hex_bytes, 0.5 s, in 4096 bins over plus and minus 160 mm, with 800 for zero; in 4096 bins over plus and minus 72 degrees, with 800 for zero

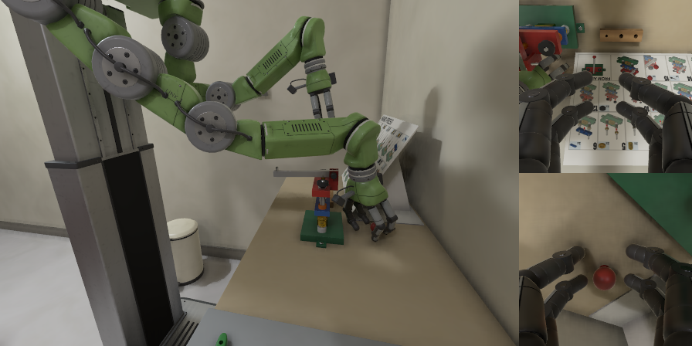R 264 325 552, 23 97 11, -41 0 91, 42, tips 18 -29 147, 18 29 146, -18 29 146, -18 -29 146. L 197 76 740, 20 98 -5, 28 -1 96, 26, tips 18 21 147, 18 -21 147, -18 -21 146, -18 20 147. Base. Camera 345, -2 28 96, 100 6 0

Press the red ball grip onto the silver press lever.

8077F0813800800800D7D80088A80880075A7FC80075A7F98008A37FA800800800800800800C9F800800800800800800800800800800800800800800800
